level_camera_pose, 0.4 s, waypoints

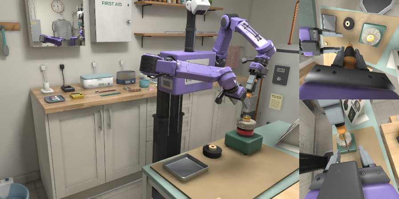R 462 349 1133, 58 71 40, 56 0 -83, 60. L 522 283 1183, -32 92 -22, 76 39 52, 31. Base. Camera 657, 1 29 96, 100 -2 0
R615587533558571540556500417060 L630571546468592478576539552031 B500500500

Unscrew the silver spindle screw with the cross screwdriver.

L635569553488599491581515556021
